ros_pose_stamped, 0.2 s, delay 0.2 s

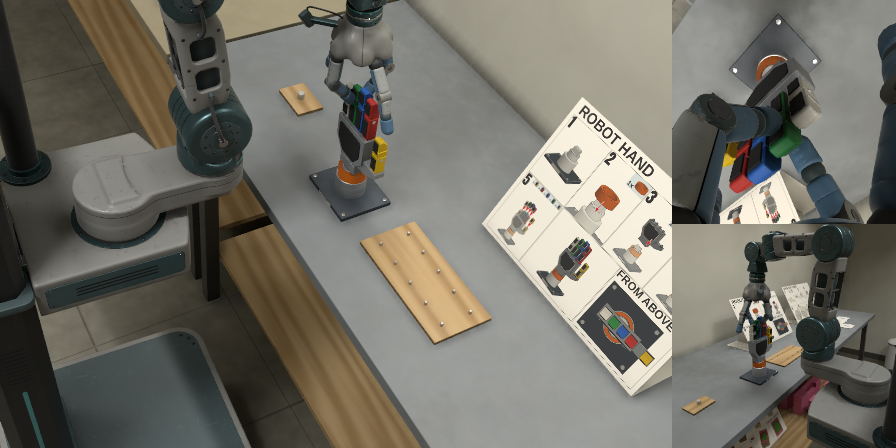R 497 -3 1087, 6 0 -100, 100 6 6, 14, tips 0 -16 156, 97 0 156, 0 17 156, -98 0 156. Base. Camera -135 -1031 2044, 35 58 -73, 90 -43 9
pose: {position: {x: 0.4975, y: -0.0033, z: 1.0869}, orientation: {x: 0.685, y: 0.728, z: 0.022, w: 0.021}}
gripper: {position: 0.0138}
thumb: {thumb_x: 0.0000, thumb_y: -0.0156, thumb_z: 0.1559}
index: {index_x: 0.0975, index_y: 0.0000, index_z: 0.1561}
middle: {middle_x: 0.0000, middle_y: 0.0172, middle_z: 0.1561}
ring: {ring_x: -0.0977, ring_y: 0.0000, ring_z: 0.1556}
base: {forward: 0.0000, left: 0.0000, turn_left: 0.000}

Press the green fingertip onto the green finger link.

pose: {position: {x: 0.4940, y: -0.0034, z: 1.1111}, orientation: {x: 0.685, y: 0.728, z: 0.023, w: 0.022}}
gripper: {position: 0.0325}
thumb: {thumb_x: 0.0000, thumb_y: -0.0293, thumb_z: 0.1558}
index: {index_x: 0.1039, index_y: 0.0000, index_z: 0.1527}
middle: {middle_x: 0.0000, middle_y: 0.0301, middle_z: 0.1563}
ring: {ring_x: -0.1041, ring_y: 0.0000, ring_z: 0.1521}
